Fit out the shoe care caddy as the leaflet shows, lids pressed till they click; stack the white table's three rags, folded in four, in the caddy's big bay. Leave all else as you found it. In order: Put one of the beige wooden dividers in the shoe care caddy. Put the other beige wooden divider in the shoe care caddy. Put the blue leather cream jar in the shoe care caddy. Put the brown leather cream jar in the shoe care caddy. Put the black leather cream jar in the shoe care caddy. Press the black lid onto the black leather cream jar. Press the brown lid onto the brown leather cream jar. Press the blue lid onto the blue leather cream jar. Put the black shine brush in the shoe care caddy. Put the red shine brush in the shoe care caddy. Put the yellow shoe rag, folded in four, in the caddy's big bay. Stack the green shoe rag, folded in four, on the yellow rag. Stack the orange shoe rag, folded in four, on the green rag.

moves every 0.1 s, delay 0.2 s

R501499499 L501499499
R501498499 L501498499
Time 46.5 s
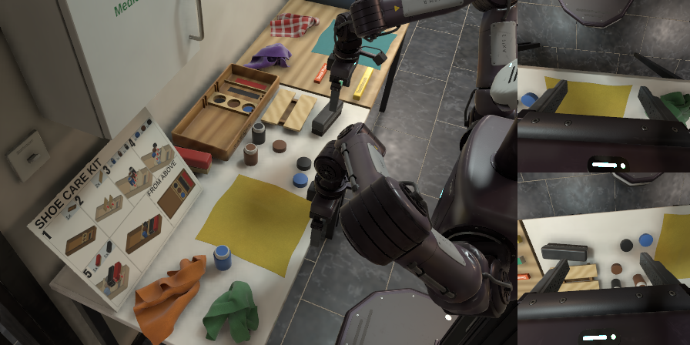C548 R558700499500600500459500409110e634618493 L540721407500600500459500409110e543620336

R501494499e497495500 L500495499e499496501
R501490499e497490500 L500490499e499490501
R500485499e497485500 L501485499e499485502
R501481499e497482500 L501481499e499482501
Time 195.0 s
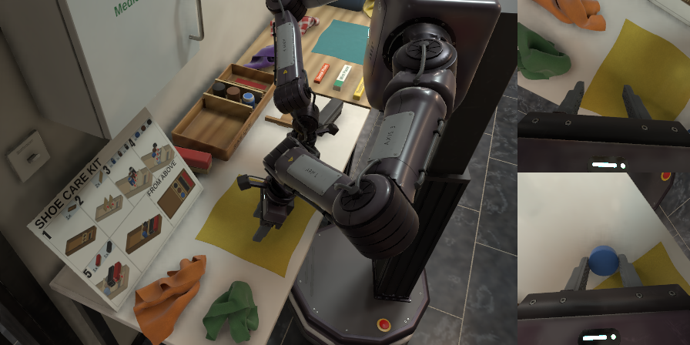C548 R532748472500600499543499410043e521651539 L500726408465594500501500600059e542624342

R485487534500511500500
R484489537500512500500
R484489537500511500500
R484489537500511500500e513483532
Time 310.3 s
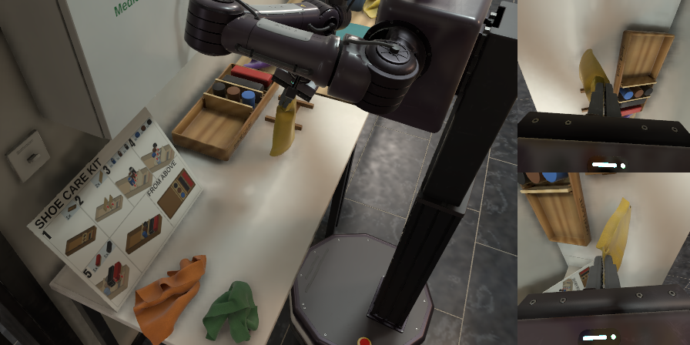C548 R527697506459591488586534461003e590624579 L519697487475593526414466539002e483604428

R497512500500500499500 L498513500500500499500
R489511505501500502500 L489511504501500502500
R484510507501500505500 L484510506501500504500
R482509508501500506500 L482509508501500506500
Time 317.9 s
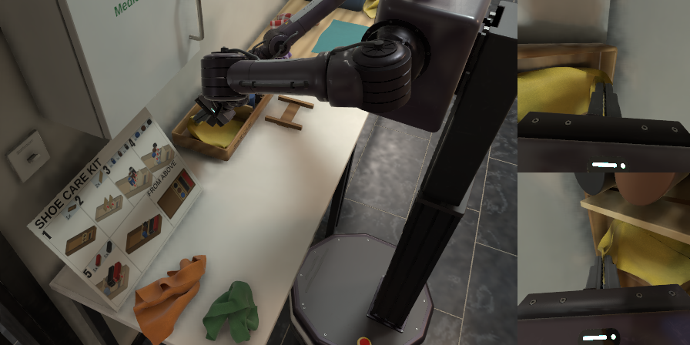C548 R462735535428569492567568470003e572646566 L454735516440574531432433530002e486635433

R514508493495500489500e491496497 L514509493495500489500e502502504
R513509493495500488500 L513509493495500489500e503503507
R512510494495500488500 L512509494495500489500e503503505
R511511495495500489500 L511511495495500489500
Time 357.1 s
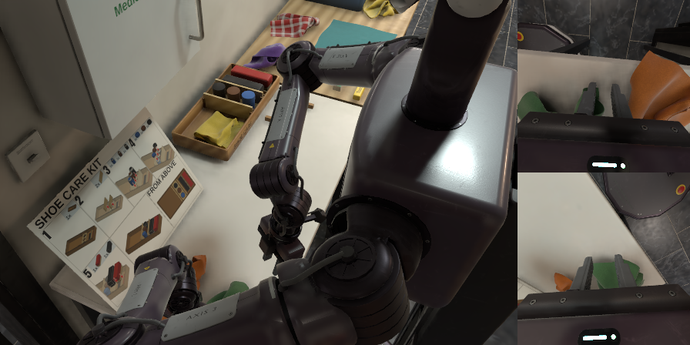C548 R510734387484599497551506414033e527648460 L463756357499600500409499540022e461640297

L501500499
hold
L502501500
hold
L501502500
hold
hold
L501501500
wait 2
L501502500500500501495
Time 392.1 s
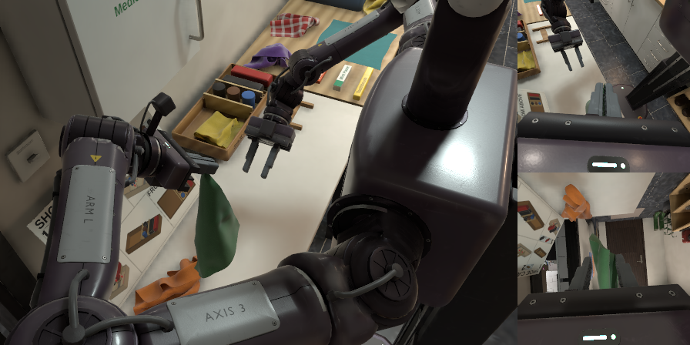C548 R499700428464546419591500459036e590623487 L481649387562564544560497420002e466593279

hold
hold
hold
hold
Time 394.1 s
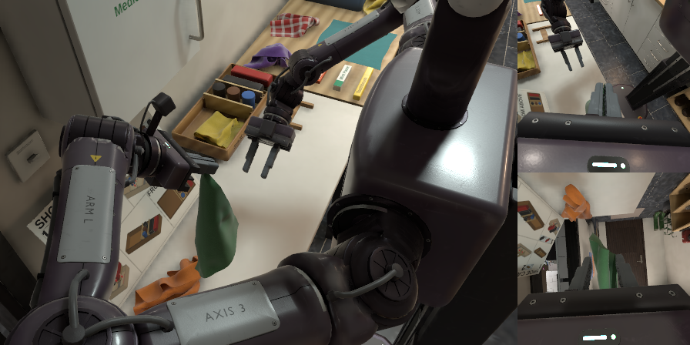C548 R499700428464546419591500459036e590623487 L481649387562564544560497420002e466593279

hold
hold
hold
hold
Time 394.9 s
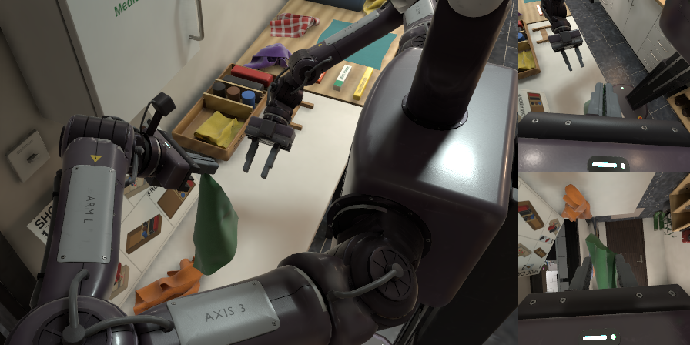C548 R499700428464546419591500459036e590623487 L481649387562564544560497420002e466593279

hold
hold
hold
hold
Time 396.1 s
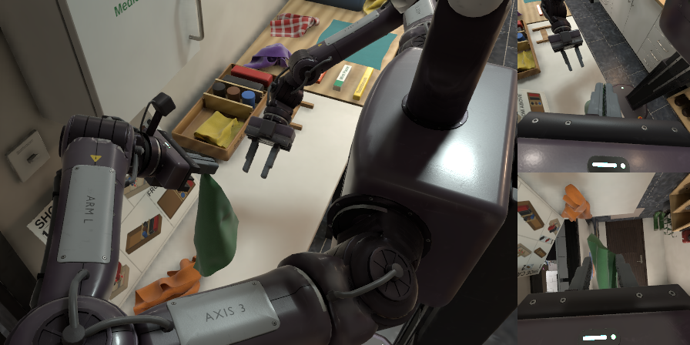C548 R499700428464546419591500459036e590623487 L481649387562564544560497420002e466593279

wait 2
R501499498500500500504
R500500496500500500510
R500500490
R499500483500500499519
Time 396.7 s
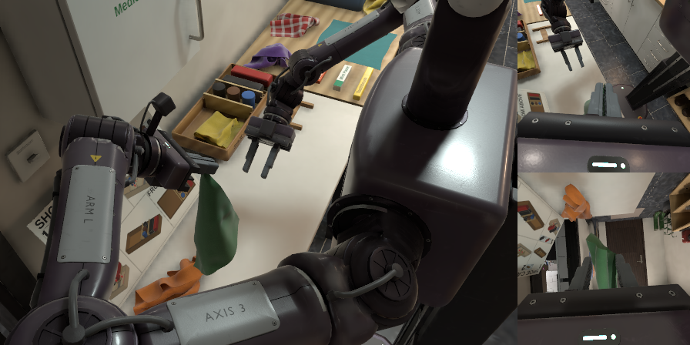C548 R499700428464546419591500459036e590623487 L481649387562564544560497420002e466593279

R498500477
R498501474500501499513
R498501474
R498501474500501499508
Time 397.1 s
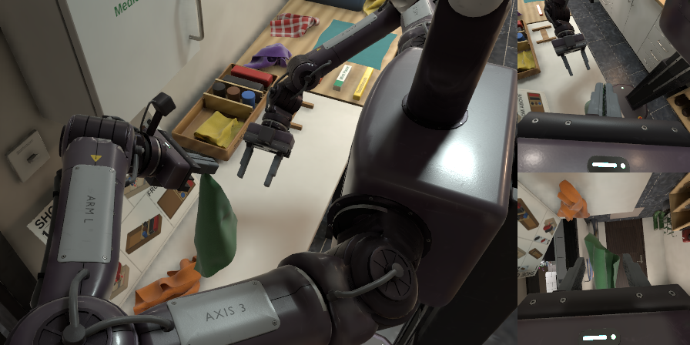C548 R498701421464547419591499459057e588624487 L481649387562564544560497420002e466593279

R498500477
R499500481500500499500
R499500488
R500500494 L501499499
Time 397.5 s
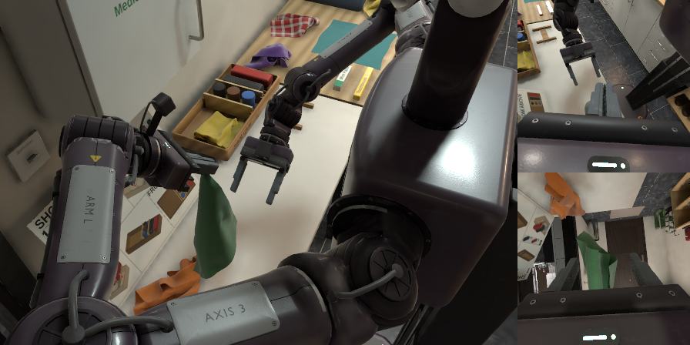C548 R497702410464547419591498458078e584626487 L481649387562564544560497420002e466593279

Re496497501
R501499499500500500504
hold
hold
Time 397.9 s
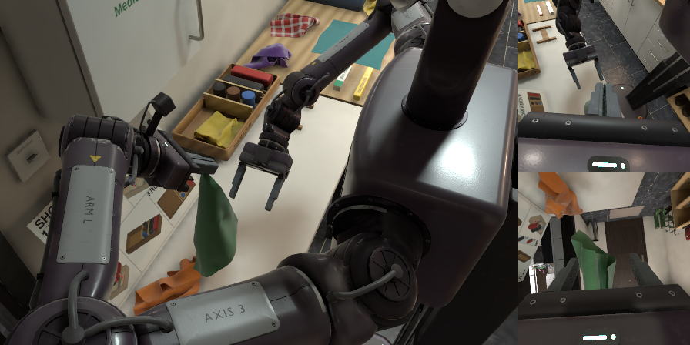C548 R496702407464547419591497458078e582626488 L481649387562564544560497420002e466593279

hold
R501500500500500500504
R501500500500500500497
hold
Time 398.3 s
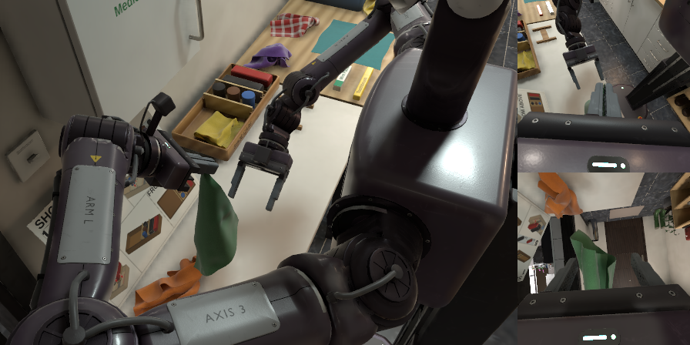C548 R496702407464547419591497458082e582626488 L481649387562564545560497420002e467593279

R501499499
hold
hold
hold
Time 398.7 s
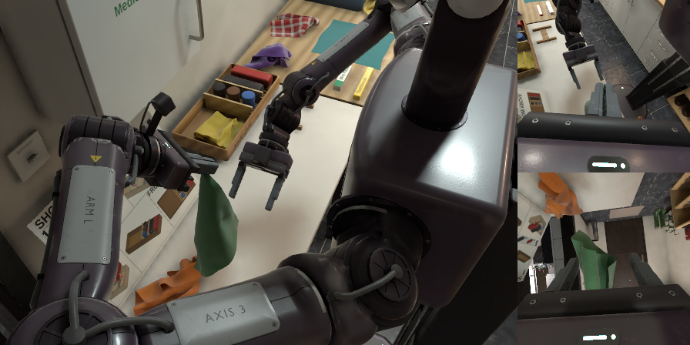C548 R496702407464547419591497458079e582626488 L481649387562564545560497420002e467593279

hold
hold
R500499499500500500503
R500498497500499501497
R498495493500496501500
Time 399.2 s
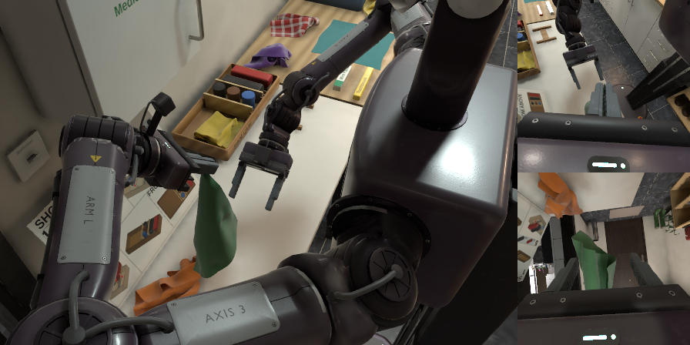C548 R496702407464547419591497458079e582626488 L481649387562564544560497420002e467593279

R496491489500494501500
R494489487501492501500
R493488485501490501500
R494488484500490501497
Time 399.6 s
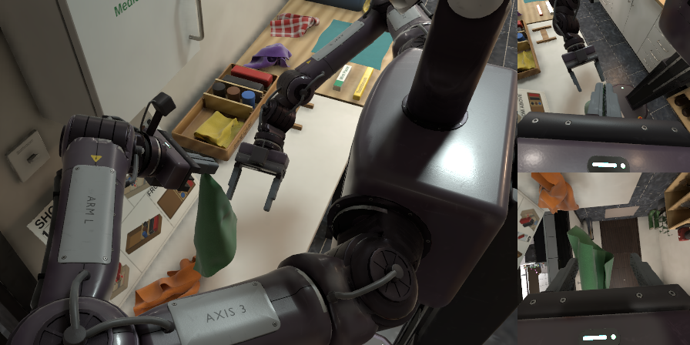C548 R495699404469547417593498464076e579626488 L481649387562564544560497420002e467593279

R494490484500492501500
R496495485500494501497
R497499487
R498503488500499500497
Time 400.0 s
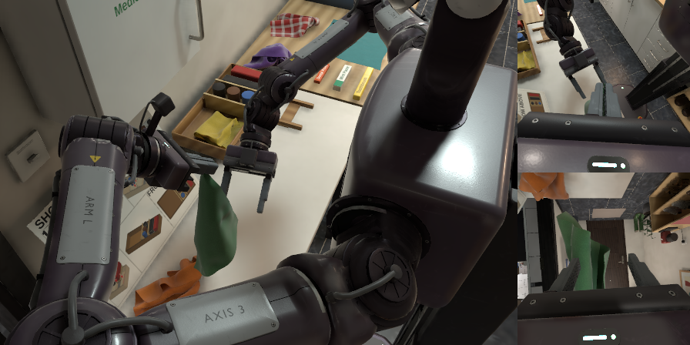C548 R492695397480547414597500477070e570626488 L481649387562564544560497420002e467593279

R499505488
R499506488500500500497
R498506488
R499505490501500500497
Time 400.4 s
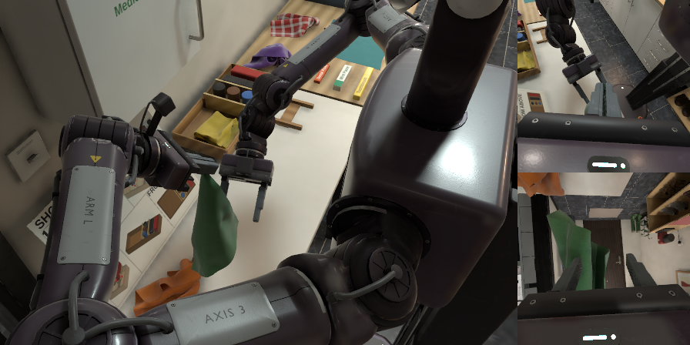C548 R490696392482546413598500479064e564628487 L481649386562564545560497420002e467593279

R499503491
R500502494500500501497
R501501498
R502500499500500500497
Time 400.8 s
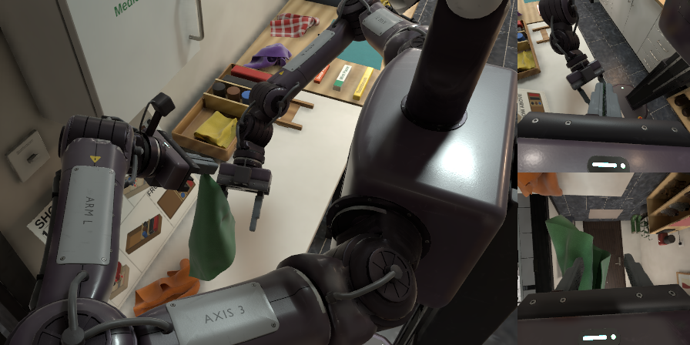C548 R489699388482547414598500479058e561630486 L481649386562564545560497420002e467593279

hold
R501499499500500500497
hold
R501500500500500500497
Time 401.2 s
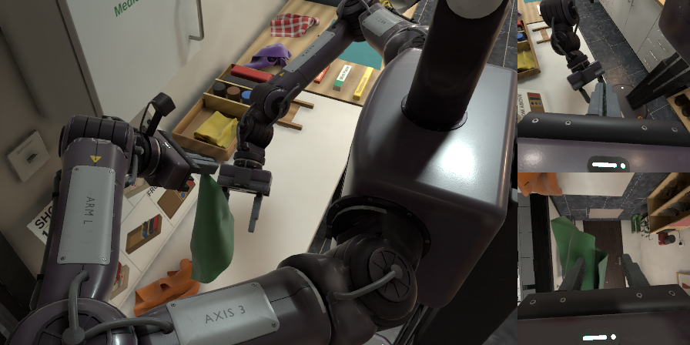C548 R489699388482547414598500479052e560631485 L481649386562564545560497420002e467593279

R501500500
R501500500500500500497
R501499499
R501499499500500500497
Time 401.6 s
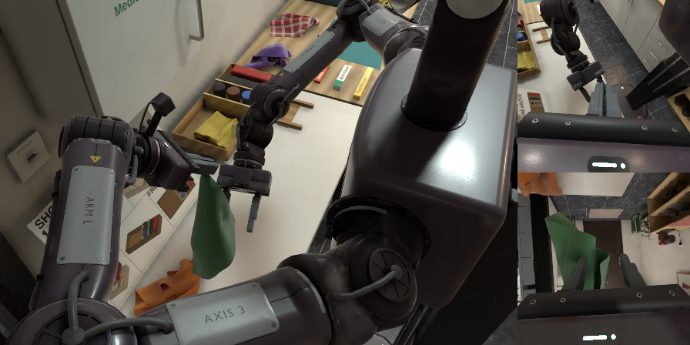C548 R489699388482547414598500479046e560631485 L481649386562564545560497420002e467593279

hold
R501499500500500500497
hold
R501500499500500500497
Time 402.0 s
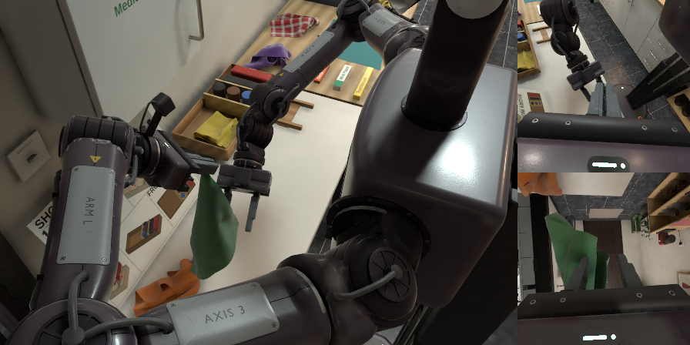C548 R489699388482547414598500479040e560631485 L481649386562564545560497420002e467593279

R501500499
hold
hold
hold
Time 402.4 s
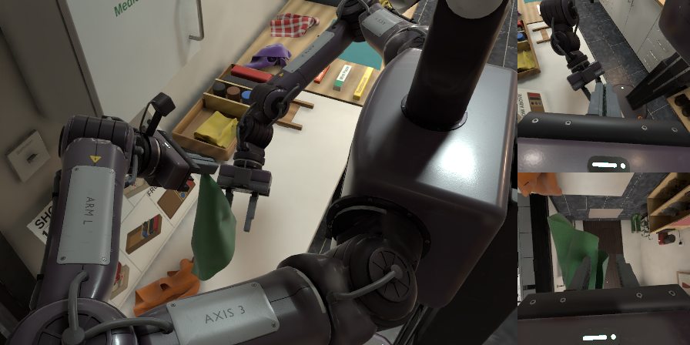C548 R489699388482547413598500479037e560631485 L481649386562564545560497420002e467593279

hold
R501499500500500500503
hold
hold
R501500499500500500497
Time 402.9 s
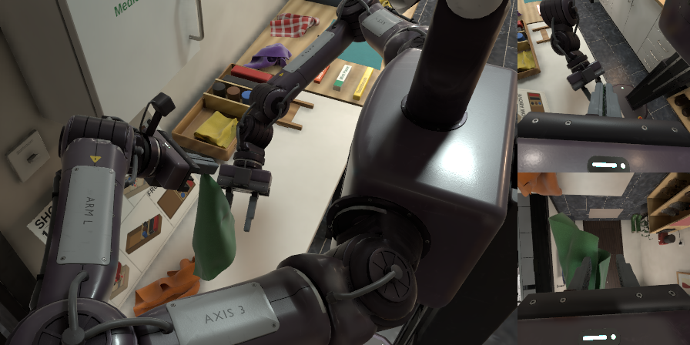C548 R489699388482547413598500479037e560631485 L481649386562564545560497420002e467593279

hold
hold
hold
hold
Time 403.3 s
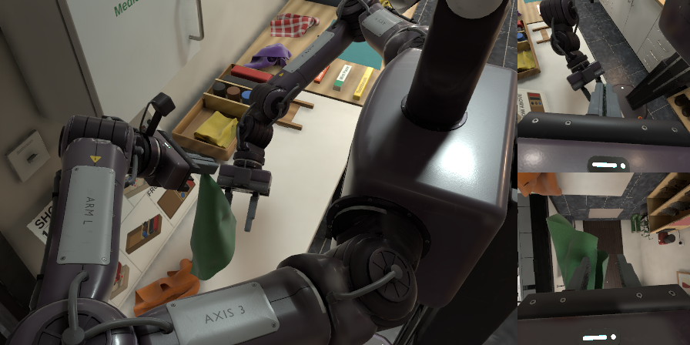C548 R489699388482547413598500479040e560631485 L481649386562564545560497420002e467593279

hold
hold
hold
hold
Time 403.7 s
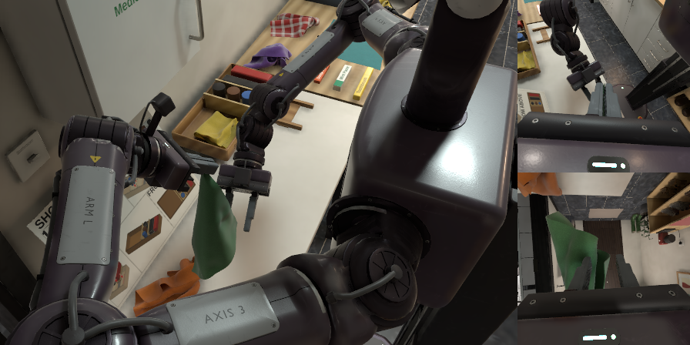C548 R489699388482547413598500479037e560631485 L481649386562564545560497420002e467593279

R501499500500500501503
hold
hold
hold
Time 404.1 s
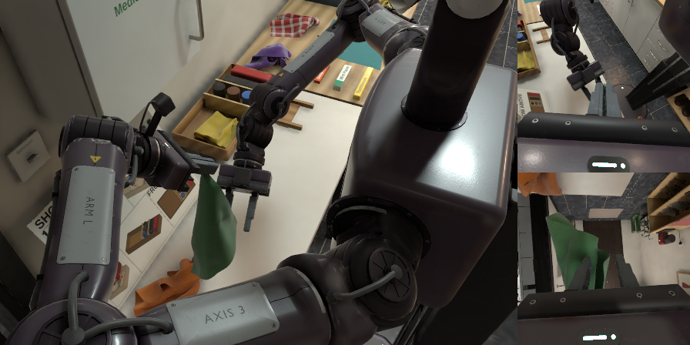C548 R489699388482547413598500479037e560631485 L481649386562564545560497420002e467593279

R501500499500500500497
hold
hold
hold
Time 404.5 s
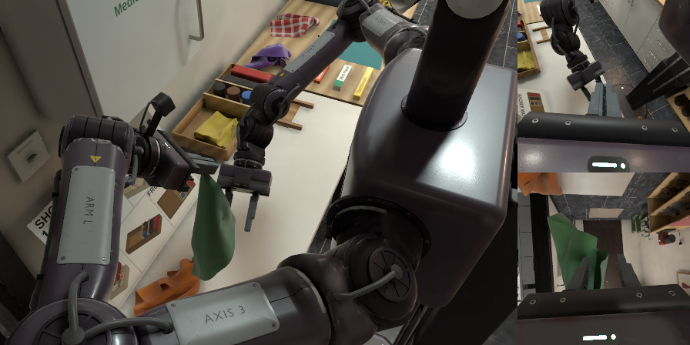C548 R489699388481546413598500479040e561631485 L481649386562564545560497420002e467593279

hold
hold
hold
R501499500500500500503
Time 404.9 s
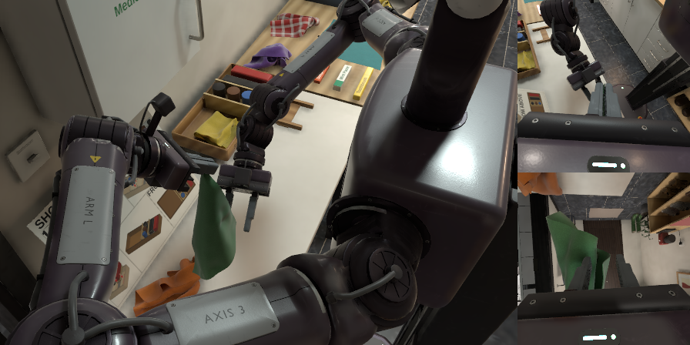C548 R489699388481546413598500479037e560631485 L481649386562564545560497420002e467593279

hold
hold
hold
R501499499501500500503
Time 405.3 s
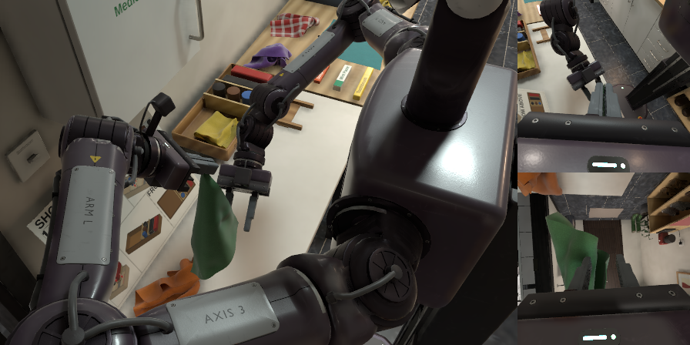C548 R489699388482546413598500479037e561631485 L481649386562564545560497420002e467593279

R501499499501500500497
R501499499500500500500
hold
hold
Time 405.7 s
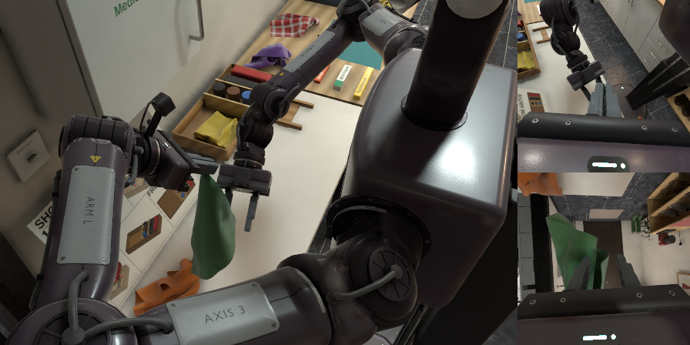C548 R489699388482547414598500479040e560631485 L481649386562564545560497420002e467593279

hold
hold
hold
R501500500500500500503
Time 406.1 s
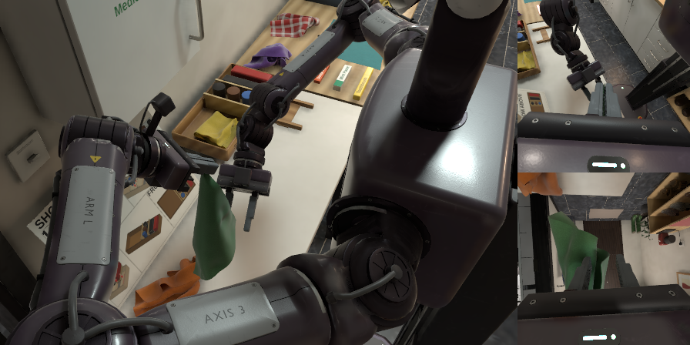C548 R489699388482547414598500479037e560631485 L481649386562564545560497420002e467593279

R501500500500500500503
R501500499500500500503
R501499499500500500503
R501499499500500500497
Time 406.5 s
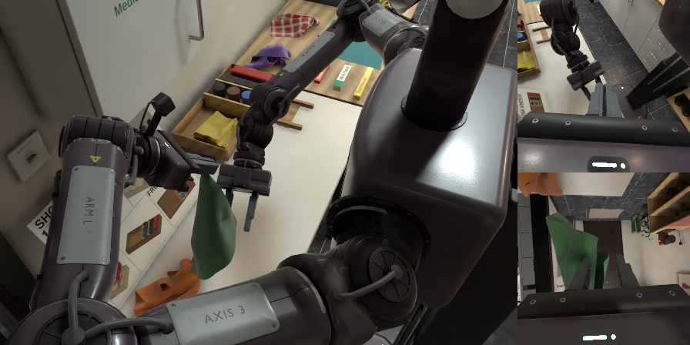C548 R489699388482547414598500479037e560631485 L481649386562564545560497420002e467593279

hold
hold
hold
hold
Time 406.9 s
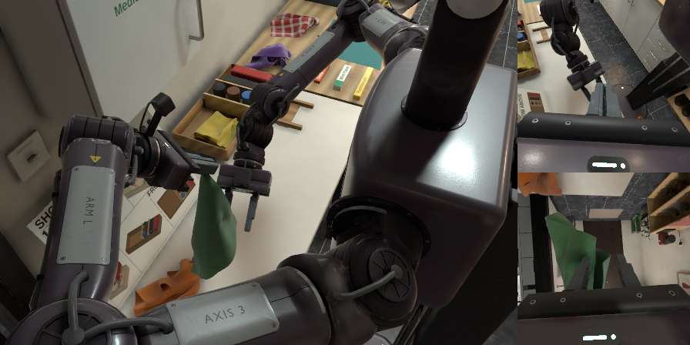C548 R489699388482547414598500479040e560631485 L481649386562564545560497420002e467593279

hold
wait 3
R501499500500500500503
hold
hold
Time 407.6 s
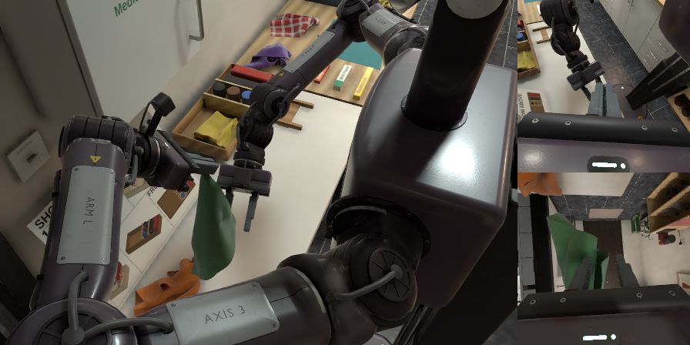C548 R489699388482547414598500479037e560631485 L481649386562564545560497420002e467593279

R501500500500500500497
hold
hold
hold
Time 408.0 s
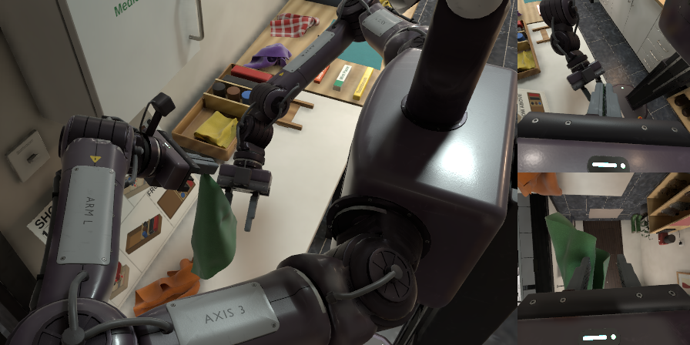C548 R489699388482547414598500479040e560631485 L481649386562564545560497420002e467593279

hold
R501499499
hold
hold
R501500499500500501503
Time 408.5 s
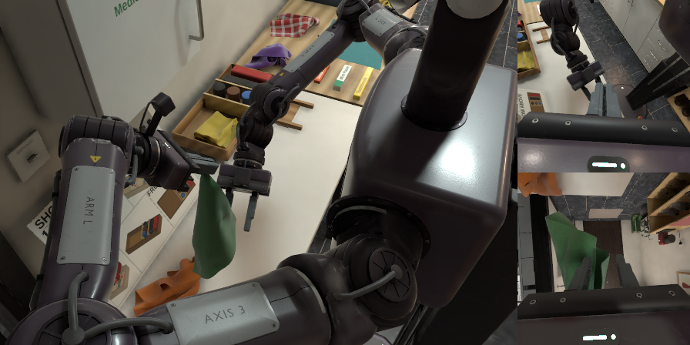C548 R489699388482547414598500479037e560631485 L481649386562564545560497420002e467593279

hold
R501499500
R501499500
R501499500500500500497
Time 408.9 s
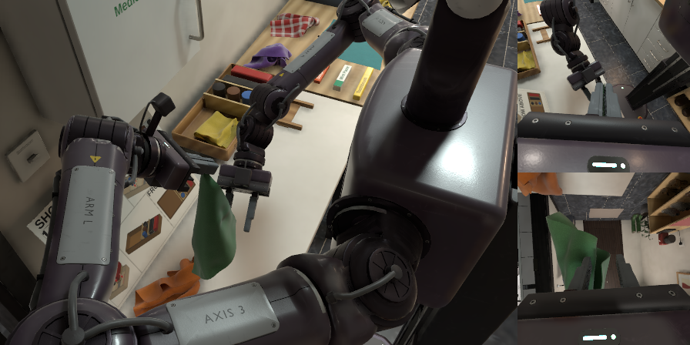C548 R489699388481547413598500479038e560631485 L481649386562564545560497420002e467593279

hold
hold
hold
hold
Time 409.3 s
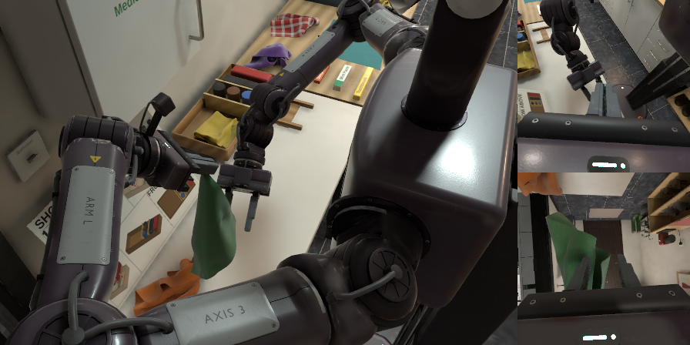C548 R489699388481547413598500479040e561631485 L481649386562564545560497420002e467593279

R501500499
hold
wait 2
R501499500500500500503
hold
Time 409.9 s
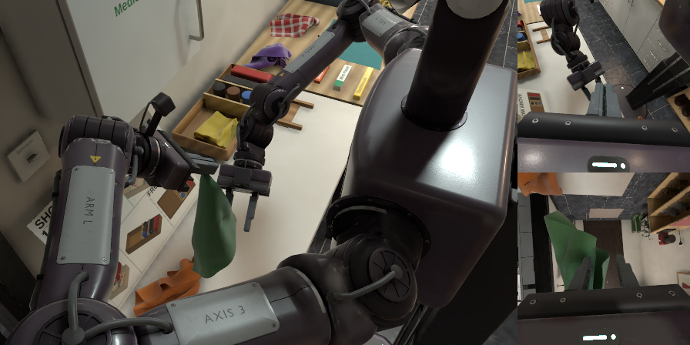C548 R489699388481547413598500479037e561631485 L481649386562564545560497420002e467593279

hold
hold
R501500499500500500497
hold
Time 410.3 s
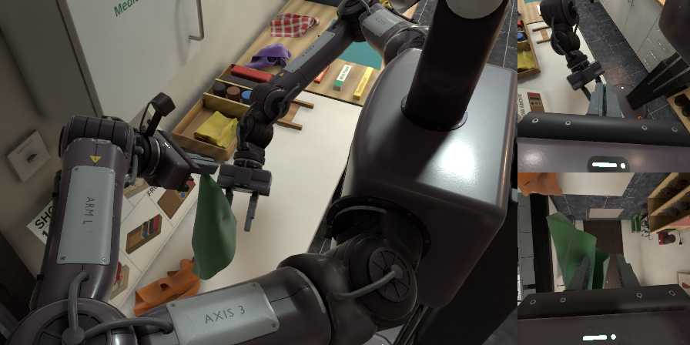C548 R489699388481547413598500479040e561631485 L481649386562564545560497420002e467593279

hold
hold
hold
hold
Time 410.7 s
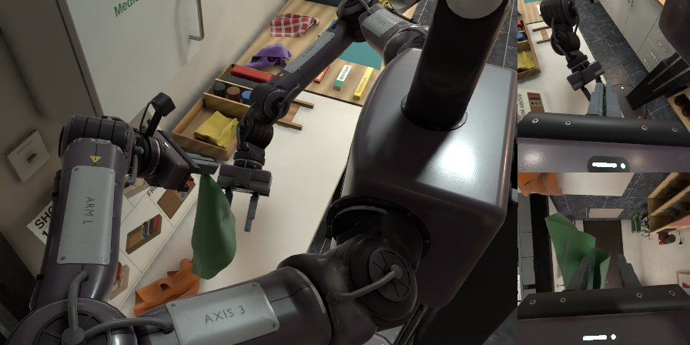C548 R489699388481547413598500479040e561631485 L481649386562564545560497420002e467593279

hold
hold
hold
R501499500500500500503
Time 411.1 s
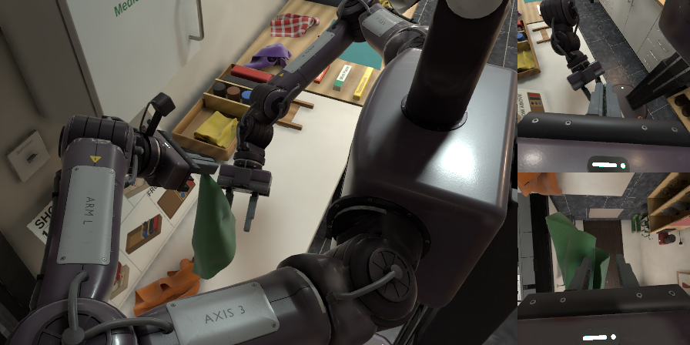C548 R489699388482547413598500479037e561631485 L481649386562564545560497420002e467593279

hold
hold
hold
R501499499500500500503
R501499499500500500497
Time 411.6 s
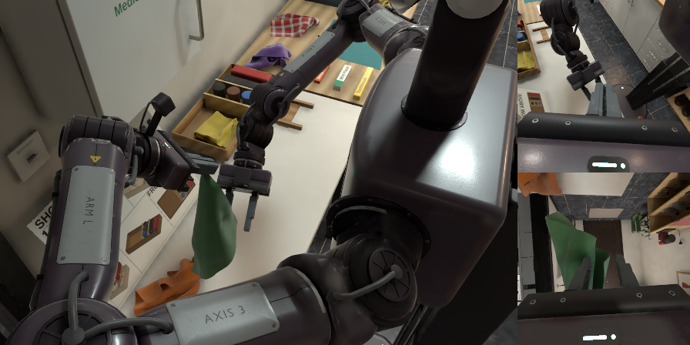C548 R489699388482546413598500479037e561631485 L481649386562564545560497420002e467593279

hold
hold
hold
hold
